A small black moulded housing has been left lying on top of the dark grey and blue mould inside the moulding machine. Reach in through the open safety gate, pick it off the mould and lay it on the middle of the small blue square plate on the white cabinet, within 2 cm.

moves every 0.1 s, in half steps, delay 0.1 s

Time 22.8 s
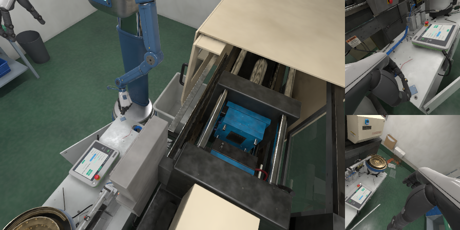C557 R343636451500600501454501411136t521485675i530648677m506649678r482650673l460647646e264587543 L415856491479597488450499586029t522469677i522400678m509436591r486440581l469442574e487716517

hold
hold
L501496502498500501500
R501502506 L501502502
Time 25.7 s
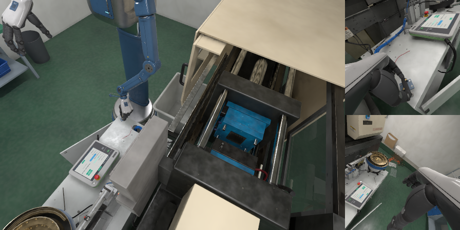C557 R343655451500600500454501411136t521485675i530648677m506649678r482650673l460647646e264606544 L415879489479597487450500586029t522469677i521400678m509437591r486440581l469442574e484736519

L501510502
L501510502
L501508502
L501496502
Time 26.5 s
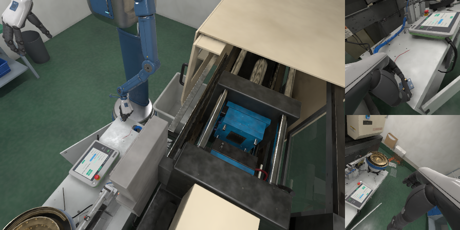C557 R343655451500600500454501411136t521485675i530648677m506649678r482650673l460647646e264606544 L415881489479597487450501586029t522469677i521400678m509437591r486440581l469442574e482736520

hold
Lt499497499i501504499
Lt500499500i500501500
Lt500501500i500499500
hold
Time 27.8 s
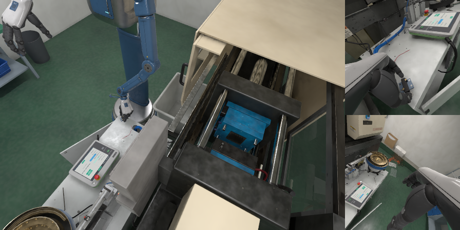C557 R343655451500600500454501411136t521485675i530648677m506649678r482650673l460647646e264606544 L415881489479597487450501586037t522474677i521393678m509438600r486441586l469443579e482736520

L501462502m500500503r500500503l501500502
L501446502m500500502r500500503l501500502
L501430502m500500502r500500503l500500502e543480470
L501414502500500500500l500500502e549474465
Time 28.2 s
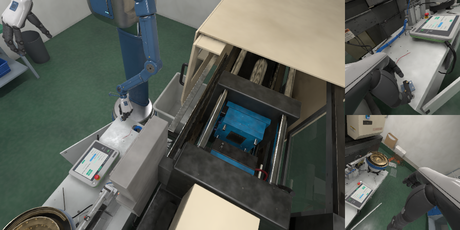C557 R343655451500600500454501411136t521485675i530648677m506649678r482650673l460647646e264606544 L415874489479597487449501586037t522474677i521393678m509438604r486441590l469443581e488734518

L500406500r500501502l500500502e552472466
L500408500r500501502e548474470
L500420500l501501501e538476473
L498434501l501501501e527480479
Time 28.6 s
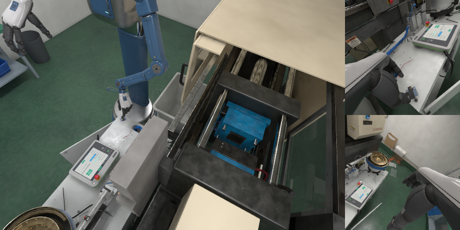C557 R343655451500600500454501411136t521485675i530648677m506649678r482650673l460647646e264606544 L415856489480597487449501586037t522474677i521393678m509438605r486442593l469443583e499729511

L499454503
L501476502
hold
hold
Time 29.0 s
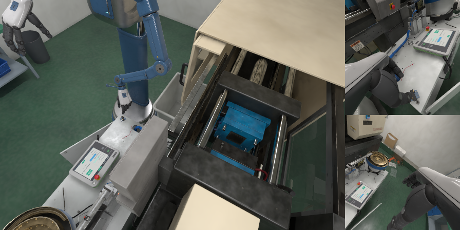C557 R343655451500600501454501411136t521485675i530648677m506649678r482650673l460647646e264606544 L415846489480597487449500586037t522474677i521393678m509438605r486443594l470444584e504726508

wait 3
L500500500
L501502497
L501502497
hold
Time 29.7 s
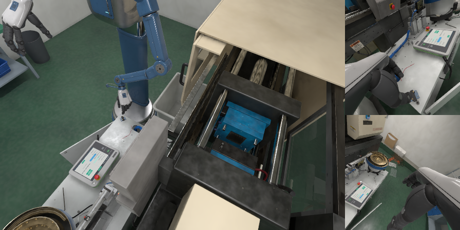C557 R343655451500600500454501411136t521485675i530648677m506649678r482650673l460647646e264606544 L415846488480597487449501586037t522474677i521393678m509438605r486443594l470444584e504726508

L501498502
hold
hold
hold
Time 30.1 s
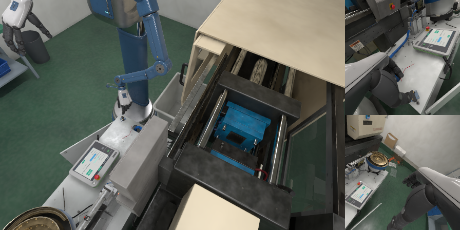C557 R343655451500600501454501411136t521485675i530648677m506649678r482650673l460647646e264606544 L416846488479597487449501586037t522474677i521393678m509438605r486443594l470444584e504726508

hold
hold
hold
hold
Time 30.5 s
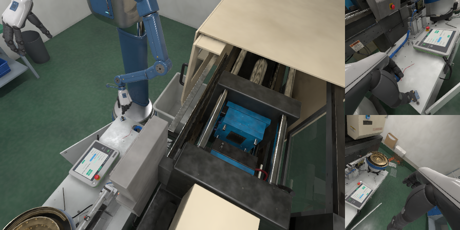C557 R343655451500600500454501411136t521485675i530648677m506649678r482650673l460647646e264606544 L416846488479597487449501586037t522474677i521393678m509438605r486443594l470444584e504726508

done
